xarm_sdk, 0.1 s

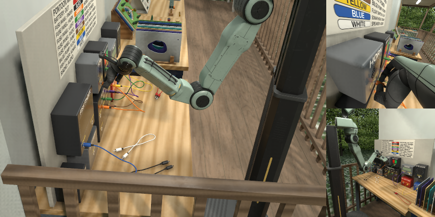R 628 116 262, 44 12 -89, 25 -97 0, 1, tips 23 41 129, 25 67 131, 8 54 76, -14 52 67. Base. Camera 80 1264 964, 20 -82 -54, -96 -28 6
arm.set_servo_cartesian([628.3, 115.7, 261.9, -179.7, -27.4, 14.6])
arm.set_gripper_position(6)
arm.move_thumb(23.0, 40.6, 129.0)
arm.move_index(24.9, 67.0, 131.0)
arm.move_middle(8.4, 54.1, 75.9)
arm.move_ring(-13.7, 51.6, 67.5)
base.move(0.0, 0.0, 0.0)

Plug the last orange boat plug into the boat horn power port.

arm.set_servo_cartesian([630.0, 116.1, 262.3, -180.2, -27.1, 13.8])
arm.set_gripper_position(0)
arm.move_thumb(25.5, 60.1, 119.0)
arm.move_index(28.3, 49.0, 119.0)
arm.move_middle(8.4, 54.1, 76.9)
arm.move_ring(-13.7, 51.3, 68.5)
